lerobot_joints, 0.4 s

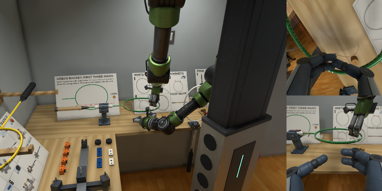R joints -71 9 40 -108 -49 -134, 414 97 911, 92 -30 -24, -28 -95 10, 29, tips 0 -23 130, 12 22 131, -12 22 131. L joints -30 20 57 14 -54 148, 513 -38 899, -14 20 -97, 53 -81 -24, 0, tips 0 3 129, 12 -4 131, -12 -4 131. Torso joints 844. Base. Camera -555 660 1561, 79 -45 -42, -49 -87 3
{"right_j1.pos": -71.5, "right_j2.pos": 9.3, "right_j3.pos": 40.4, "right_j4.pos": -108.0, "right_j5.pos": -49.3, "right_j6.pos": -133.7, "right_grip.pos": 23, "right_thumb_x.pos": 0.0, "right_thumb_y.pos": -23.5, "right_thumb_z.pos": 129.6, "right_index_x.pos": 11.5, "right_index_y.pos": 22.4, "right_index_z.pos": 130.6, "right_middle_x.pos": -11.5, "right_middle_y.pos": 22.5, "right_middle_z.pos": 130.8, "left_j1.pos": -30.2, "left_j2.pos": 20.3, "left_j3.pos": 56.7, "left_j4.pos": 14.1, "left_j5.pos": -54.3, "left_j6.pos": 147.7, "left_grip.pos": 0, "left_thumb_x.pos": 0.0, "left_thumb_y.pos": 3.3, "left_thumb_z.pos": 128.7, "left_index_x.pos": 11.5, "left_index_y.pos": -3.7, "left_index_z.pos": 131.0, "left_middle_x.pos": -11.5, "left_middle_y.pos": -3.7, "left_middle_z.pos": 130.6, "t1.pos": 843.7, "forward.pos": 0.0, "left.pos": 0.0, "turn_left.pos": 0.0}

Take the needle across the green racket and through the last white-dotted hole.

{"right_j1.pos": -71.5, "right_j2.pos": 9.3, "right_j3.pos": 40.4, "right_j4.pos": -108.0, "right_j5.pos": -49.4, "right_j6.pos": -133.7, "right_grip.pos": 23, "right_thumb_x.pos": 0.0, "right_thumb_y.pos": -23.6, "right_thumb_z.pos": 129.0, "right_index_x.pos": 11.5, "right_index_y.pos": 22.0, "right_index_z.pos": 130.3, "right_middle_x.pos": -11.5, "right_middle_y.pos": 22.3, "right_middle_z.pos": 130.1, "left_j1.pos": -30.6, "left_j2.pos": 19.8, "left_j3.pos": 57.6, "left_j4.pos": 13.8, "left_j5.pos": -54.5, "left_j6.pos": 148.3, "left_grip.pos": 0, "left_thumb_x.pos": 0.0, "left_thumb_y.pos": 0.3, "left_thumb_z.pos": 126.7, "left_index_x.pos": 11.5, "left_index_y.pos": -0.5, "left_index_z.pos": 129.1, "left_middle_x.pos": -11.5, "left_middle_y.pos": -0.4, "left_middle_z.pos": 128.9, "t1.pos": 843.7, "forward.pos": -0.1, "left.pos": 0.0, "turn_left.pos": 0.0}
